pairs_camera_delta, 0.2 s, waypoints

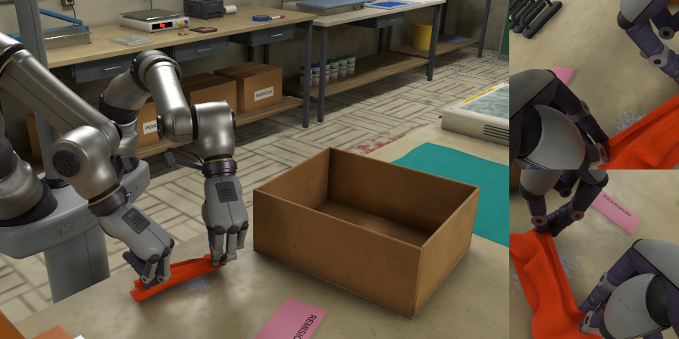R -184 187 951, -10 83 55, 90 32 -31, 0, tips 16 44 138, 23 59 139, 5 56 139, -11 28 71. L -69 162 1007, -8 88 47, -36 -46 81, 0, tips 17 -44 137, 23 -58 138, 6 -55 137, -11 -28 71. Camera 608, 0 -91 -42

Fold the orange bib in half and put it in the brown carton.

R: position x=+10 y=+20 z=-8 rotation rx=-1.3 ry=+0.3 rz=-0.8 thumb thumb_x=+4 thumb_y=+32 thumb_z=-14 index index_x=-2 index_y=-19 index_z=-8 middle middle_x=+0 middle_y=-14 middle_z=-8 ring ring_x=+0 ring_y=-1 ring_z=+1 | L: position x=+8 y=+18 z=-7 rotation rx=-1.0 ry=+0.2 rz=-0.5 thumb thumb_x=+3 thumb_y=-28 thumb_z=-13 index index_x=-1 index_y=+15 index_z=-7 middle middle_x=+0 middle_y=+11 middle_z=-7 ring ring_x=+0 ring_y=+0 ring_z=+0
